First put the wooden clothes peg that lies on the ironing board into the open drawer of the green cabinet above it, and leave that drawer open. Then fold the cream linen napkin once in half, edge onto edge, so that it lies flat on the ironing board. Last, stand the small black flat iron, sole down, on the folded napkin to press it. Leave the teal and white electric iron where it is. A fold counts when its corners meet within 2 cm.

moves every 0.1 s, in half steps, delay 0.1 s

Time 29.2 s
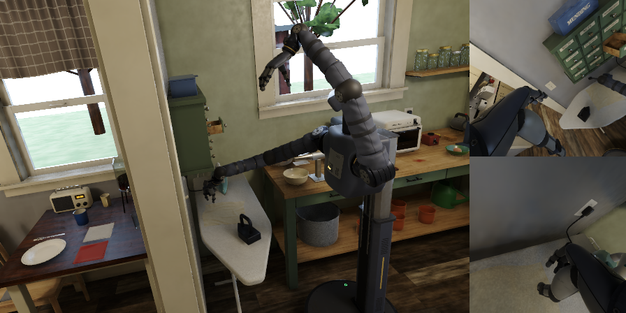C521 R443713645500600500426500567021t515522625i515572626m507544574r490540566l479539559e537661659 L540544569500600500598500519096t515512623i521394624m504394625r487393622l472396602e600549525

R495512498
R490522498
R488528497
R488528497
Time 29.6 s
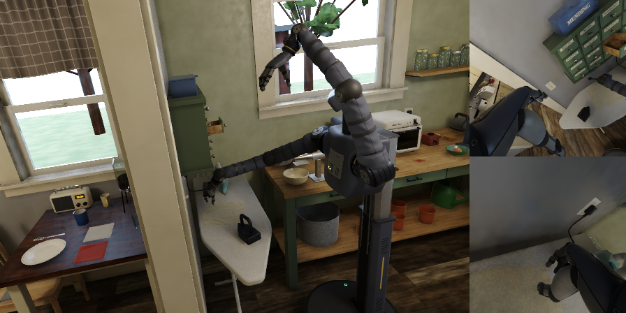C521 R442716645500600500426500567021t515522625i515572626m507544574r490540566l479539559e537661657 L540544569500600500598500519096t515512623i521394624m504394625r487393622l472396602e600549525

R493524497
R496520498
R500518500
R502516501
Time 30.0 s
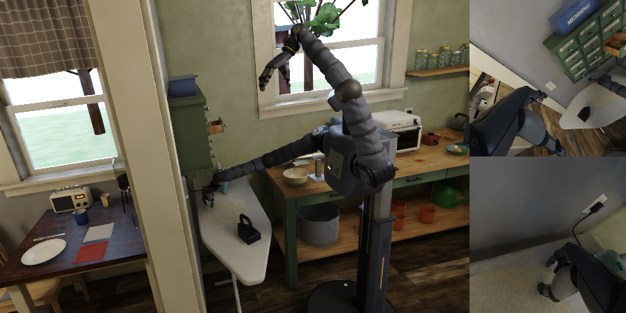C521 R440722644500600500426500567021t515522625i515572626m507544574r490540566l479539559e536662653 L540544569500600500598500519096t515512623i521394624m504394625r487393622l472396602e600549525

R502512501
hold
Rt500499500
hold
